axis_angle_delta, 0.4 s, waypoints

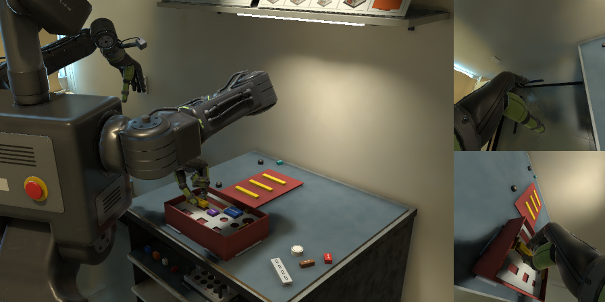R 335 -200 76, -24 -41 -88, 86 -51 0, 5, tips 15 32 124, 16 60 126, 7 45 63, -10 42 56, -22 41 51. L 567 89 281, 0 0 -100, -100 0 0, 96, tips 15 12 123, 21 -106 124, 4 -106 125, -13 -107 122, -28 -104 102. Base. Camera -637 -565 640, 89 26 -38, 28 -96 -2

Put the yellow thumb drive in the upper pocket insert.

right position: 0.0 0.0 -0.1; rotation: 0.91 -0.33 0.24 2.2; gripper: 0.0; thumb: 0.1 1.4 -0.4; index: 0.2 -1.4 -0.4; middle: 0.0 0.0 0.0; ring: 0.0 -0.1 0.0; little: 0.0 0.0 0.1
left position: 0.0 0.0 0.0; rotation: 0.84 0.54 0.09 0.1
base: 0.0 0.0 0.0
